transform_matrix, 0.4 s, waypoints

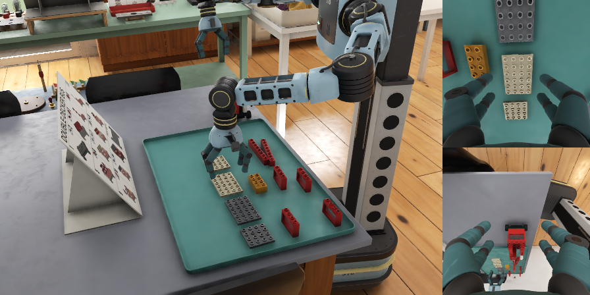R 470 -238 919, -8 34 -94, -97 -22 1, 79, tips 19 -48 131, 19 48 131, -19 48 131, -19 -48 131. L 488 407 823, 0 0 -100, 98 20 0, 73, tips 18 45 131, 19 -45 131, -19 -45 131, -19 45 131. Base. Camera 574 1417 1510, -6 -85 -52, -100 9 -3
right matrix: 0.208 -0.975 -0.083 0.470 -0.914 -0.224 0.338 -0.238 -0.348 0.006 -0.937 0.919; gripper: 0.079; thumb: 0.019 -0.048 0.131; index: 0.019 0.048 0.131; middle: -0.019 0.048 0.131; ring: -0.019 -0.048 0.131
left matrix: -0.203 0.979 -0.002 0.488 0.979 0.203 -0.001 0.407 -0.001 -0.003 -1.000 0.823; gripper: 0.073; thumb: 0.018 0.045 0.131; index: 0.019 -0.045 0.131; middle: -0.019 -0.045 0.131; ring: -0.019 0.045 0.131
base: 0.000 0.000 0.000

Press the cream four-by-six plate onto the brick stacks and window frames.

right matrix: 0.208 -0.975 -0.082 0.471 -0.916 -0.223 0.334 -0.240 -0.344 0.006 -0.939 0.919; gripper: 0.080; thumb: 0.019 -0.049 0.131; ring: -0.019 -0.047 0.131
left matrix: -0.204 0.979 0.003 0.488 0.979 0.204 -0.002 0.408 -0.003 0.002 -1.000 0.813
